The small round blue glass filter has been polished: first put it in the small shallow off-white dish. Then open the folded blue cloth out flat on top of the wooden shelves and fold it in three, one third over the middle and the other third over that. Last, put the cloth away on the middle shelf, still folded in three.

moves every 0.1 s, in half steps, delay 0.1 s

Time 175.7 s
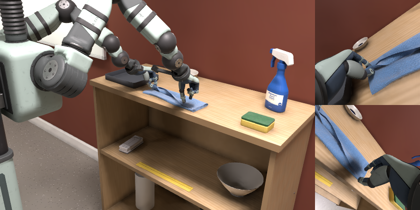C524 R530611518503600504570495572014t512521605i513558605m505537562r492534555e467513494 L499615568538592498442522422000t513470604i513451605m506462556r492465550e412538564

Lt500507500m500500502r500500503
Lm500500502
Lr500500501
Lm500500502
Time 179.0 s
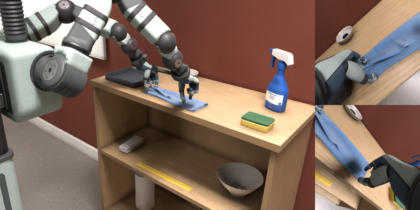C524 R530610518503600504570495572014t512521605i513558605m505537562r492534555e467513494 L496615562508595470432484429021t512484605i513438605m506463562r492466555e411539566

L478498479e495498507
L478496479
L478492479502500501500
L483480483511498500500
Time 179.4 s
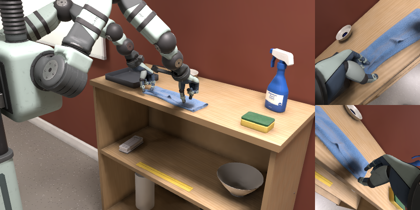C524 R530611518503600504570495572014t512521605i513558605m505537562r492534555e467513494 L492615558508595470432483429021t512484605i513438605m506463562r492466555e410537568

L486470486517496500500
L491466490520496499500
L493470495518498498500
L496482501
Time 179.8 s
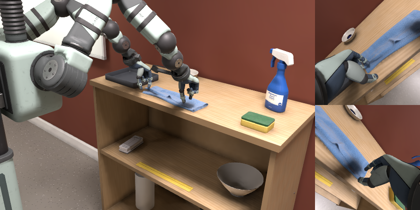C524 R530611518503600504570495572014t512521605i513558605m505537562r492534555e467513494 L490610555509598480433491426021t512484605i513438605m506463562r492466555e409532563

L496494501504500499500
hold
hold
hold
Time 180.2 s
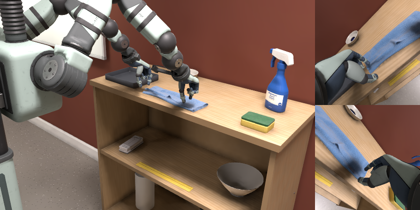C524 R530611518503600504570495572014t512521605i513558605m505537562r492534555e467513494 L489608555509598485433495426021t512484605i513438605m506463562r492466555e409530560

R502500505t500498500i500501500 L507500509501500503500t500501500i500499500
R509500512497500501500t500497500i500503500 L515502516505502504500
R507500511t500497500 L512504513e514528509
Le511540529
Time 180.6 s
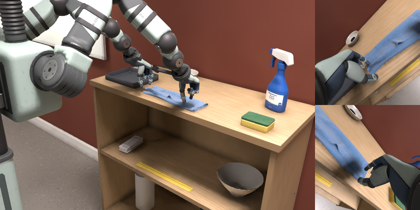C524 R531611519503600504570495572016t512520605i513559605m505537562r492534555e468514495 L491608557508599487433495426022t512484605i513437605m506463562r492466555e411531559

Le508546537
Le507546532
Le509550529
L498498499t500501500i500499500e511552523
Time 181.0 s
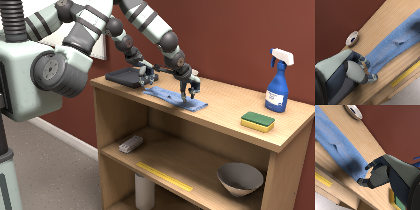C524 R531611520503600503570496572018t512518605i513561605m505537562r492534555e467514495 L492609558507599487433495426022t512485605i513437605m506463562r492466555e412539566

R509502510497500501500t500497500i500503500 L513504516505502504500
R523506525497500503500 L534512536514504509500
R529512532494500504500t500497500 L544518542515504512500
R528518529494500504500 L540522536514504509500
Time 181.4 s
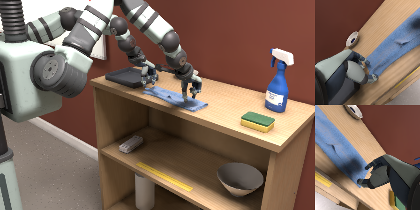C524 R533611521502600502569497572020t512517605i513563605m505537562r492534555e469516497 L494610560505599490432496426023t512485605i513436605m506463562r492466555e416547566

R517522519497500503500 L525526526511502506500
R505524508 L508528513506502502500
R497522503 L499524504
R495516502 L496516501
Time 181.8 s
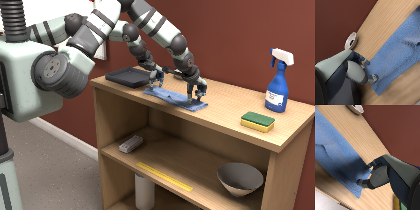C524 R538617526499600499570502572023t512515605i513564605m505537562r492534555e473520499 L501616567498600498431498428023t512485605i512436605m506463562r492466555e421551558

R496510501 L496510501
hold
hold
Li500500501
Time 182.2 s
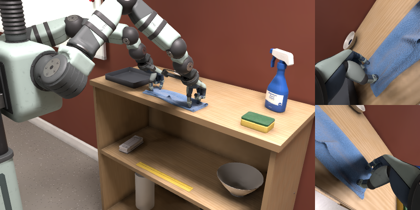C524 R538619526499600499570501572023t512515605i513564605m505537562r492534555e474522500 L501618568499600499431498428023t512485605i513436605m506463562r492466555e421552559

R498500499 L496502499
R498502499t501502500i500499500 L496504499t500499500
R498504499t501504500i500498500 Lt500498500i500502500
R498506499t501510498i501491498m500500499r500500499 Lt501491499i501509499r500500499
R498506499t501516497i501485497m500500497r500500497 L496506499t501485497i501515497m500500497r500500497
R498506499t501514497 Lt501486497i502515497
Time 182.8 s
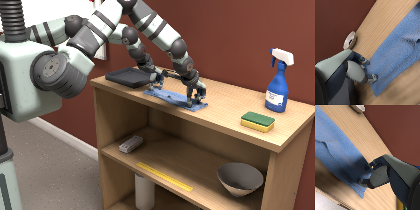C524 R538619526500600499569501572018t513518604i513562605m505537562r492534555e474522500 L501618568499600499431499428020t513483604i513438605m506463562r492466555e421552559

Rt500507499i500495500m500500497r500500498 Lt501493499i501507499r500500498
Rt500500501i500500501m500500497r500500498 Lt500499501i500500501m500500497r500500498
R496504499t499497501i499502501r500500498 L496504499t499502501i499498501r500500498
Rm500500497r500500498 Lm500500497r500500498
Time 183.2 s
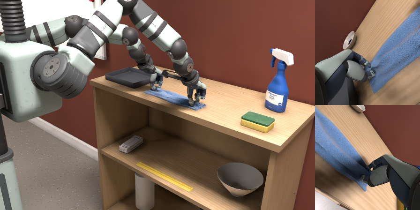C524 R538620526499600499569501572001t514530602i514551603m505537558r492534552e475522500 L501618568499600499431499428003t513472603i514450604m506463558r492466552e421553559

R496506499t499497501i499503501m500500499r500501499 Lm500500499r500499499
Rm500500501r500501500 Lt500502501i500498501m500500501r500499500
Rt500496501i500504501r500500501 Lt500503501i500497501r500499501
Rt500493502i500506502m500499503r500500503 Lt500505501i499494501m500500502r500500503
Rt499491502i499508502m500499503r500499504 Lt500507501i499491501m499499503r500501504
Rt499491501m500499503r500499504 Lt500508501r500501504
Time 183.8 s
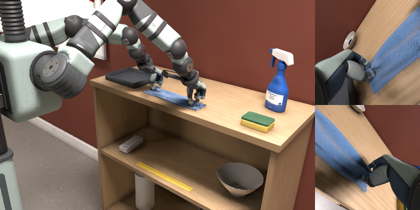C524 R538620526500600499569501572005t513527603i514553604m506536558r492534552e475522500 L501618568499600499431499428006t513474604i514448604m506463558r492466552e421553559

R498508499t500491501i499508501m500500502 Lt499507501i499492502m500500502
Rt500492501i499507501m500500502r500500501 Lt499506501i499492502
Ri499507501m500501501 Lt499505500m500500501
Rt500498501i499503501m500501502 Lt500501500i499495501m500500501
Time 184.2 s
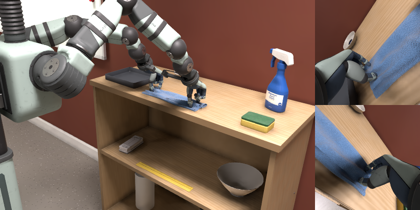C524 R538619526500600500569500572014t513520604i513558605m506535561r492533555e475522500 L501618568499600499431499428015t512481605i513443605m505463560r492466556e421553559

R496506499t500504500i500497500m500501501 Lm500501502
Rt501510498i501491498m500501499r500501498 L498506499t500493499i500503499m500501501r500500499
Rt501514497i502487497m500500497r500500497 Lt501487498i501510498m500501498r500500498
Rt501510498i501491498 Lt502482495i502515495r500500497
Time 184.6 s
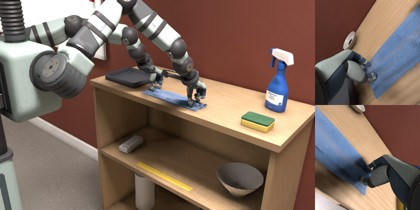C524 R538619526500600499569501572007t513525604i513553604m506537561r492534554e475522500 L501618568499600499431499428012t512479604i513445604m505463562r492466555e421553559

R496506499t501511497i501491497m500500497r500500498 Lt501485496i502513496m500500497
Ri501493498m500500497r500500498 Lt501490497i502509497m500500497r500500498
Rt501510497i502492497r500500498 Lr500500498
Rm500500497r500500498 L498504499t501492498i501507498m500500497r500500498
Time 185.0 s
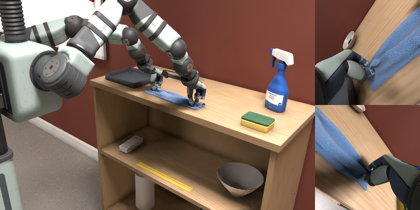C524 R538620526499600499570501572000t513532602i514546603m506537557r492534551e475522500 L501619567499600499431498428000t514468602i515454602m505464558r492466552e421553559

Ri501493498r500500498 Lt501491497i501508497r500500498
R498506499t500506498i500495498m500500498r500500498 Lt500491497m500500497r500500498
Rt500503499i500497499m500500498r500501498 L498506499t500493498i500507498r500499498
Rt500502500i500498500m500501498 Lt500494499i500505499m500499498r500499498
Rt501508498i501494498 Lt500490497i501509497
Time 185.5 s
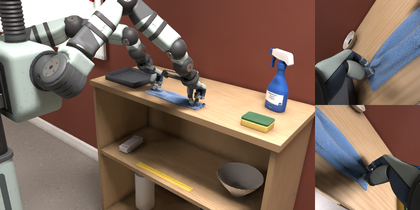C524 R538620526499600499569501572000t513532603i514546603m506537554r492534548e475522500 L501619568499600499431498428000t514468602i514454603m506464554r492466549e421553559

Rt501512496i502490496r500501499 Lt501489496i502510496m500499499r500499499
Ri502489496 Lt501488496i502511496r500499499
R498508499
Rt501512495r500501500 Lr500499499
Ri501489495 L496506499t501487495
R496506499 Li502512495
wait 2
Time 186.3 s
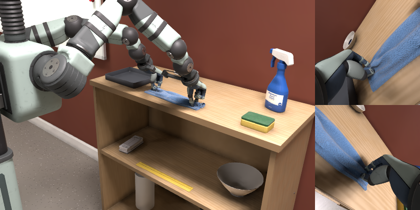C524 R538620526500600499570501572000t514532603i515546604m506538553r492536547e475522500 L501618568499600499431499428000t514468603i514455604m506462553r492464547e421553559

R496504499 L496504499
R496500499 L496500499
R494492498 L492492497
R492484499500498500500 L489484496500498500500
R489470500 L481472493
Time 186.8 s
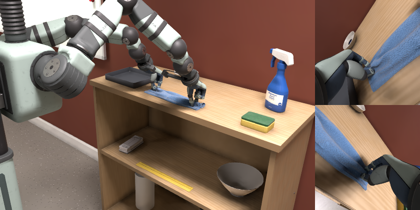C524 R538619526499600499570501572000t514532603i515546604m506538553r492536547e474522500 L501618567499600499431498428000t513468603i514455604m506462553r492464547e421552559

R485462499501496498500 L474464489503498499500
R484462498 L472460488503498499500
R484466498500496500500 L476466491500496500500
R490472498 L481474493500496500500
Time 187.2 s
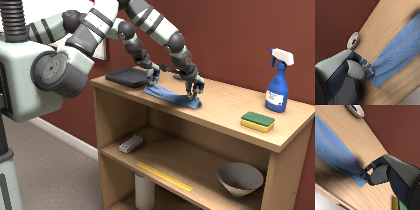C524 R536613526500600499568501573000t514532603i515546604m506538553r492536547e470518498 L497612565499600500432499427000t513468603i514455604m506462553r492464547e418547561

R492482499500498500500 L487482495
R494490498
R496496499
hold
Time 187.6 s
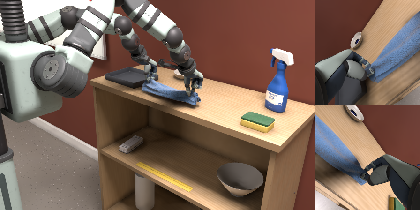C524 R534609526500600499567501574000t514532603i515546604m506538553r492536547e468515497 L495608565499600500433499426000t513468603i514455604m506462553r492464547e417544561

hold
hold
R492496497 L491496495
R486492493 L484492490
R475484487500498500500 L473486486e489476502
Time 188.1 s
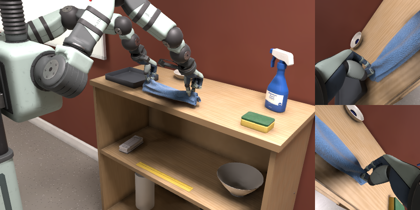C524 R534609526500600499567501574000t514532603i515546604m506538553r492536547e468515497 L494608564499600500433499426000t513468603i514455604m506462553r492464547e417544561

R464480481 L463482480501498498500e483462500
R454482475 L452480474e477454498
R447484470501498498500 L443482469e472450494
R440488465 L438488467e470448489
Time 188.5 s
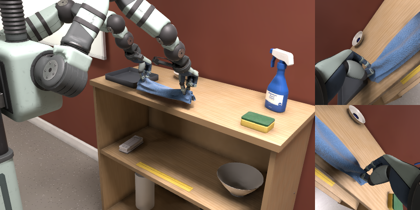C524 R528606522500600500566501575000t514532603i515546604m506538553r492536547e463511495 L488605560500600500434500425000t513468603i514455604m506462553r492464547e413537562

R435492463 L434492465e469448487
R433496463 L431496462e469448480
R433498463 L431498462e470450476
R438498465 L437498469e476464485
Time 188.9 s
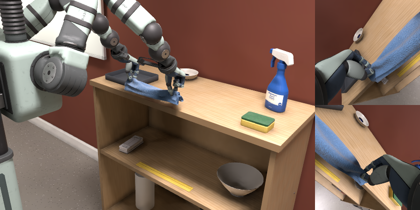C524 R515604515500600500566500575000t514532603i515546604m506538553r492536547e454506492 L475603553500600500434500425000t513468603i514455604m506462553r492464547e406525559

R447498470 L446498472500498500500
R461498479 L461498479
R475498487499500502500 L475498487
R488498493 L488498493
